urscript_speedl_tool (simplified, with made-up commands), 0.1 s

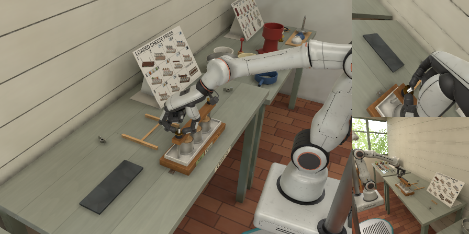R 11 781 1043, -3 100 -3, -99 -2 15, 10, tips 24 44 155, 25 86 157, 9 63 92, -14 60 82, -31 58 74. Camera 1772, 0 56 83, 100 0 0

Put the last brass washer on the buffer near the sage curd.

speedl(in_tool([0.000, 0.000, 0.000, 0.00, 0.00, 0.00]), a=5)
rq_move(255)
set_thumb([-0.001, -0.011, 0.008])
set_index([-0.005, 0.010, 0.007])
set_middle([0.000, 0.001, 0.014])
set_ring([0.000, 0.000, 0.000])
set_little([0.000, 0.000, 0.000])
